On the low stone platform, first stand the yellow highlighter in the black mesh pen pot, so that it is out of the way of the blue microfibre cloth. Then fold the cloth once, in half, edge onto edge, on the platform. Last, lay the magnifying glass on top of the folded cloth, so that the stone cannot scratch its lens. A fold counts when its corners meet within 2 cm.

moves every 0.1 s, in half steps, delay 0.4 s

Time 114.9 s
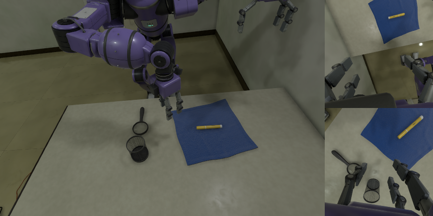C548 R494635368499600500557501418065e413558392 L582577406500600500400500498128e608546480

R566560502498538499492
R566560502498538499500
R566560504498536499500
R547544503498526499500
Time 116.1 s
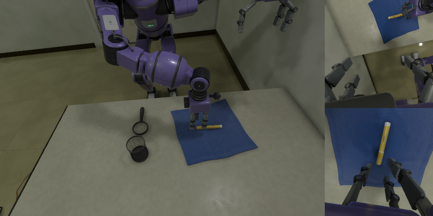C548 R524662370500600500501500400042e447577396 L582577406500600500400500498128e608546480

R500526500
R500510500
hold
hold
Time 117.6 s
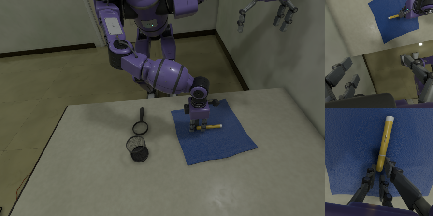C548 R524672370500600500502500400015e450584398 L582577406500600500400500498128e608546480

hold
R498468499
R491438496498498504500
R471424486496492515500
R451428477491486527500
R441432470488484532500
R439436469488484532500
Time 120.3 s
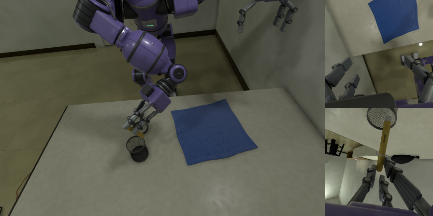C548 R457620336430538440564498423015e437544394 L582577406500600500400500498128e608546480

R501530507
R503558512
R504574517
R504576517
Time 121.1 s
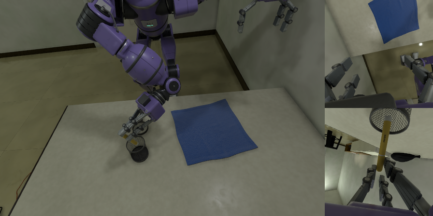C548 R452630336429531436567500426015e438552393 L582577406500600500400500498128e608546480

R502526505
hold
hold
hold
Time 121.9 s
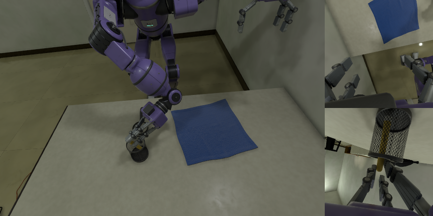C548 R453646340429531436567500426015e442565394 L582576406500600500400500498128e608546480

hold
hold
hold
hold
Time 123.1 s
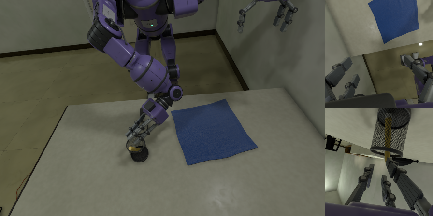C548 R456641342430531436567500426028e442560394 L582577406500600500400500498128e608546480

R544516556517514470500
R542520555517514470500
R540522554515514470500
R540526554515512470500
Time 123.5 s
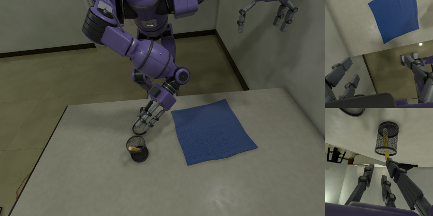C548 R465636355433550445561495421028e440554393 L582577406500600500400500498128e608546480

R541530552515512470500
R541532552516514468500e482516497
R539532551516514468500
R539534551515512470500
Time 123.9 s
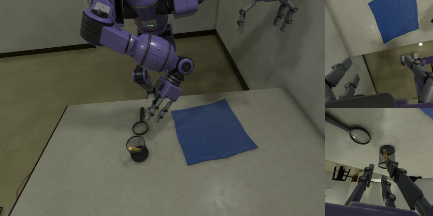C548 R474640367442570458551492415028e437555393 L582577406500600500400500498128e608546480

R540534550515512470500
R540536550518512468500
R539536551518512468500
R539536551515512470500
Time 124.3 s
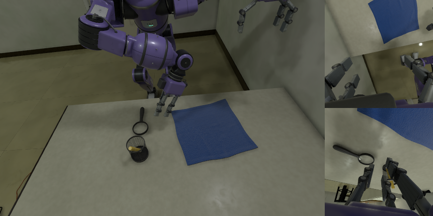C548 R483647378457586472541491409028e433559392 L582577406500600500400500498128e608546480

R540536550515512470500
R540536550515512470500
R535532545514512471500
R520520528508508482500
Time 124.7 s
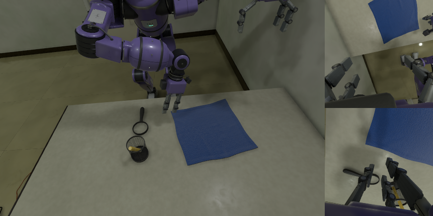C548 R492654390476596487531494405028e428566392 L582576406500600500400500498128e608546480

R507508509503502493500
hold
R500500500
hold
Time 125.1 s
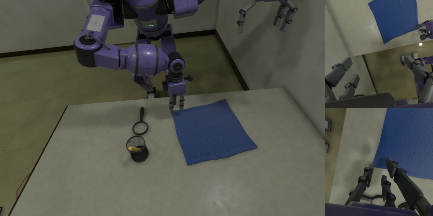C548 R500662400497600499521499402028e422575393 L582577406500600500400500498128e608546480

R500498500 L500506500e502514496
Re500500496 L500514500e502532490
Re499504493 L501522498e503544488
Re498510490 L501530498e504550486
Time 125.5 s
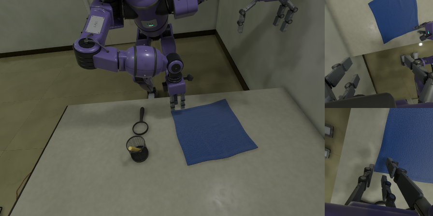C548 R501662401500600500520500402028e421576393 L582577406500600500400500498128e608546480

Re498512490 L500532500e503552488
R500500500e497510492 L500532500e501546492
Re498508495 L499530502e502536496
Re499508497 L499526502e500528500
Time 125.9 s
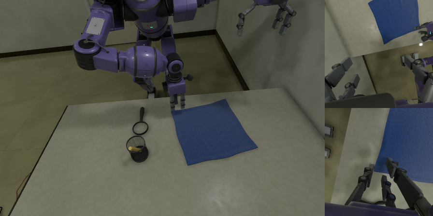C548 R501662402500600500520500402028e421577392 L582580406500600500400500498128e608552479

R500502500e499506497 L500518500e502518501
L500510500e501512498
Le500502500
hold
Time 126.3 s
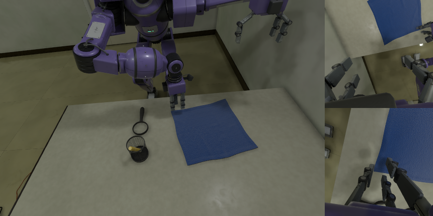C548 R501662401500600500520500402028e420579390 L582587406500600500400500498128e609562477

hold
hold
L492528503500516500490
L486558507500530500480
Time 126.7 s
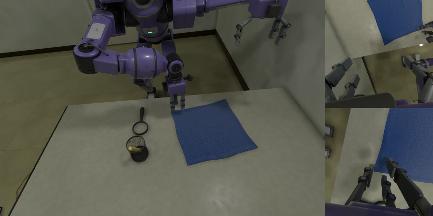C548 R501662401500600500520500402028e420580390 L582589406500600500400500498128e609565477

L483568508500536500500
L483566508500536500470
L483566508500536500500
L483568508499536502482
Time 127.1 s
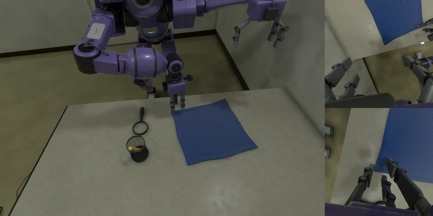C548 R501662401500600500520500402028e420580390 L581593407500600500400500506128e609565478

L483566508499536502500
L483566510500536500487
L483566508500536500500
L483566508500536500487
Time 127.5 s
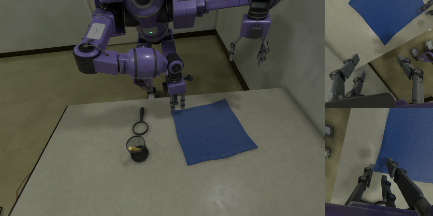C548 R501663401500600500520500402028e420580390 L577608408500600500406500533096e610570481

L483566508500536500500
L482566507499536502488
L482566507497534501500
L483566508498534499487
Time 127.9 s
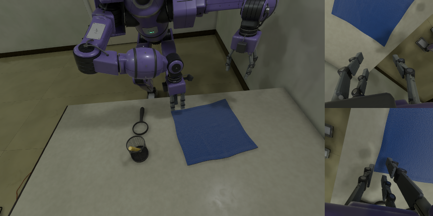C548 R501663401500600500520500402028e420580390 L573623410500600501419500558076e610573484

L483564508500536500500e499492497
L483564508499536502487e499488491
L483566508499536502500
L483566508498536499488
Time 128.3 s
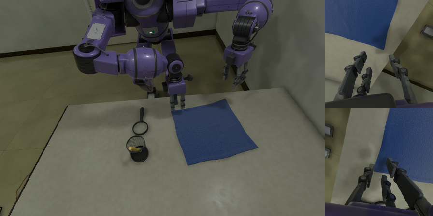C548 R501663401500600500520500402028e420580390 L569638412500600500437500578056e610574485

L483566508498536499500
L483560508499534502500
L489536504499520502500
hold
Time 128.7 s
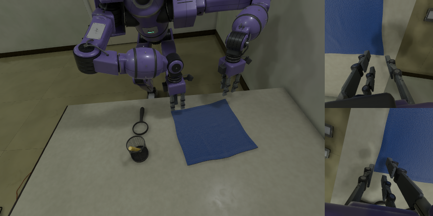C548 R501663401500600500520500402028e420580390 L566652414500600500461500592036e610572483

hold
L500500500500500500500
hold
hold
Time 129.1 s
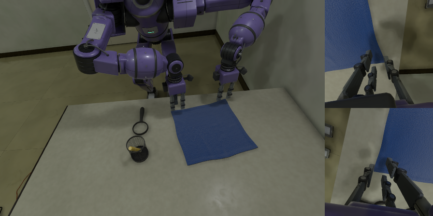C548 R501663401500600500520500402028e420580390 L563663415500600500480500598028e609568477

R500522500 L500522500
R500544500 L500544500
R500554500 L500552500
R501546498500502500492 L500546500500500500492
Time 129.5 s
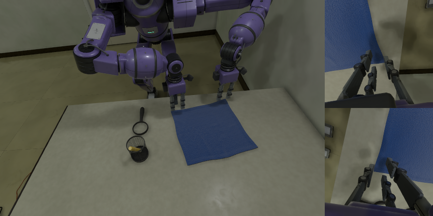C548 R501663401500600500520500402028e420580390 L563663415500600500480500598028e609568477

R501528498 L500528500
R499512497498500499485 L501510498500500500484
R500508500
R500506500502500501491 L503506499499500502490
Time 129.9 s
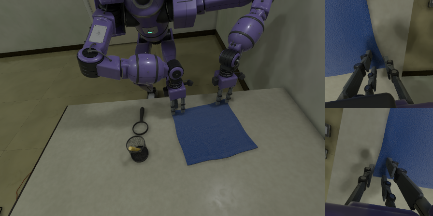C548 R501671401500600500520500402028e421585390 L563672415500600500480500598028e607562470

R500506500 L501506503502500501490
R501506498500500500495 L503506503502500501494
L502506501502500501494
R500506500 L502506501502500501495
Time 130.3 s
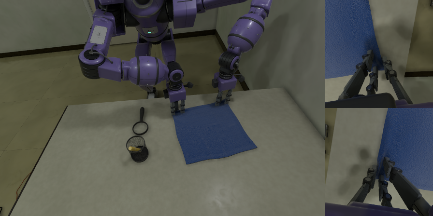C548 R501673401500600499520499402011e421587391 L563673414500600499480501598014e603555461

R498504499
hold
hold
R497480501 L500482504e531556559
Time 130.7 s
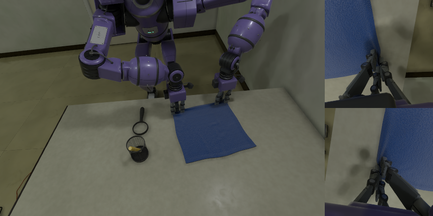C548 R502674400500600499520499402000e421587391 L563674414500600499480501598002e603554461

R497456501 L500458504e544592595
R501440503 L502442505e533578590
R498436504 L502436505
R498436504 L502436505
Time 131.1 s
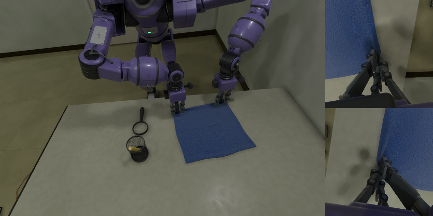C548 R501674400500600500520500402000e421587391 L563673414500600500480500598002e602553460

R499440502e495458496 L502438505
R499460502 L503458503
R499486502502500501500 L501484503
R500500500
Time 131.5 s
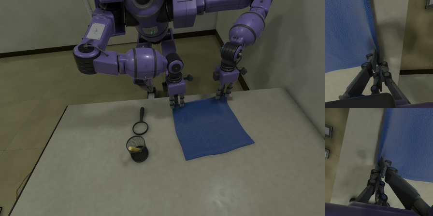C548 R501661401500600499520499402000e420580390 L563661414499600500480500598002e609569478

hold
hold
hold
Le501508503
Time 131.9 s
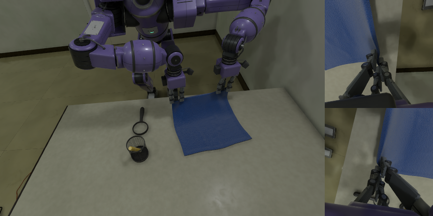C548 R501654401500600500520500402000e419575389 L563654415499600500480500598002e610573482

Re500498500 Le501526507
Le502538512
Le500546511
Le498550510
R501494494 L503496493498500499500e494552504
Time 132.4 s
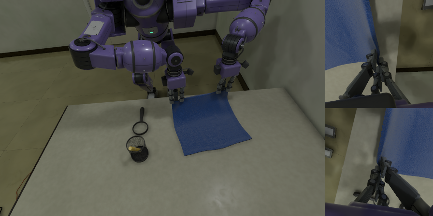C548 R501654401500600500520500402000e419575389 L563654415500600500480500598002e610573482

R504478469 L506480470496498498500e495534487
R508462447500498500500 L509466449496498498500
R511452433 L512456438494500498500
R513450429 L514456432493500497500
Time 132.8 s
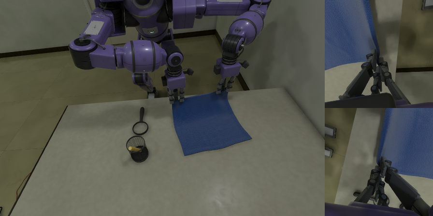C548 R501654401500600500520500402000e419575390 L563654415499600500480500598002e610583485

R514454426 L514460428492500499500
R513468423 L514472428492500499500
R513490423 L513494429492498499500
R513514425 L513514434492498499500
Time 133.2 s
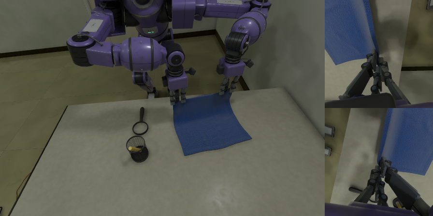C548 R503647391500600500520500402000e420571389 L565647406501600497479503598002e609584479

R512536431498498499500 L514532441
R512550438 L512546446494500499500
R511558444 L509552449492500499500
R510560446 L510556452
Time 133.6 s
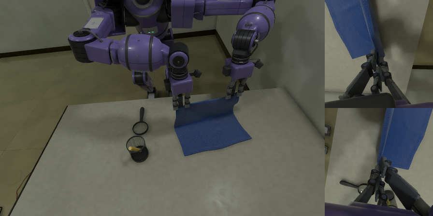C548 R506640375500600501520501402000e424568389 L568642390502600492479508597002e608574468

R509558447 L509554454494500498500
R508558451497500501500 L509554454
R508556456 L509554454494500498500
R507558457 L509554454
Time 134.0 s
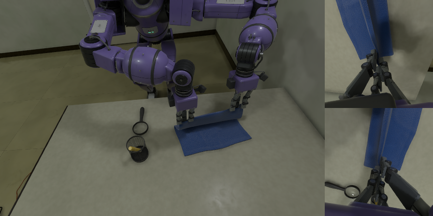C548 R509649361500600501521501402000e431575390 L570650378502599488478512597002e606580461

R507556457 L511552455496500498500e476558479
R507548464 L508544460496500498500e474564484
R502528479497498501500 L504526480e485540496
hold
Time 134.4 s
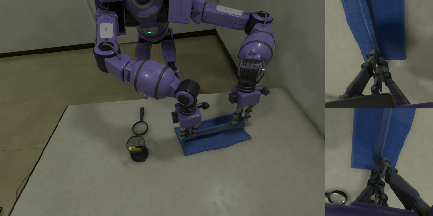C548 R511661351500600501521501402000e440583392 L572662368503599485479515597002e602593455

hold
hold
R500502500500500500530 L501502498498500499528
R500500500
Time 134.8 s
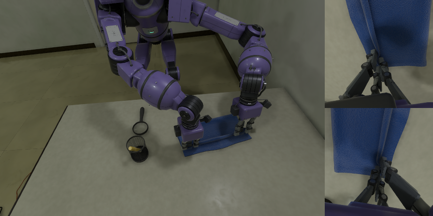C548 R513671343500600501522501402000e449589395 L574671360503599484479516596002e597604450

hold
hold
hold
hold
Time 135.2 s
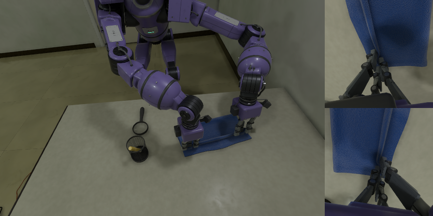C548 R513670343500600500522500402000e449589395 L574670360504598483479518596002e597604451

hold
hold
hold
hold
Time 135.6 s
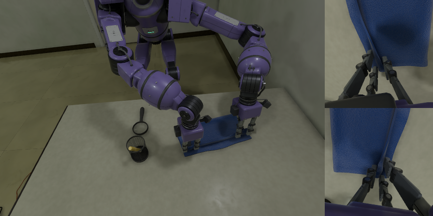C548 R513670343500600500522500402023e449589395 L574670360504598483479518596029e597604451

R499470502500502500500 L500468500e502496501
R496444505500504500500 L505436504500500500509e507484503
R480438515500516500500 L517416520e522456516
R465456531500528500503 L533416536502498501523
R457470538500534500500 L544420549
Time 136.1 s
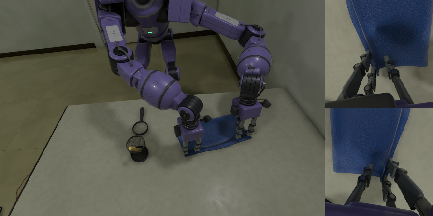C548 R513670344500600500522500402030e449589395 L574670360504598483479518596030e597604451

R457478540502536501505 L551426559500500500525
R457482538503538499500e436478492 L554430562e527428568
R456486538503538499500 L552432561502500501518e519462563
R455488539502536501500 L555432560e514498565
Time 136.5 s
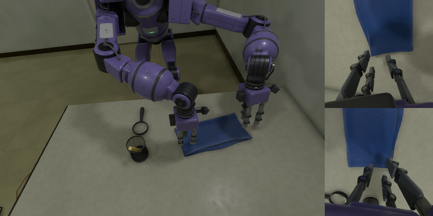C548 R508658348500600499507499400030e439582391 L579652365504598483478518596049e602596455

R457490540502536501503 L555432560502500501517e509516556
R457492540502536501500 L553436560e504522545
R457496540502536501500 L547444553
R457498540502538501500 L528468532
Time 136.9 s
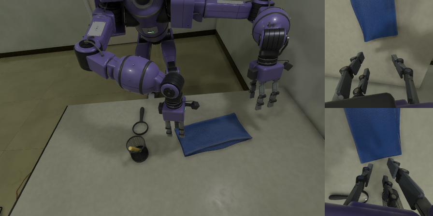C548 R498655356501600499480499402035e423577390 L590636379504598482478518596078e608582469

R457500540503538499503 L510492511
R455502539503536499500
R455504539502536501500
R457504540502536501500
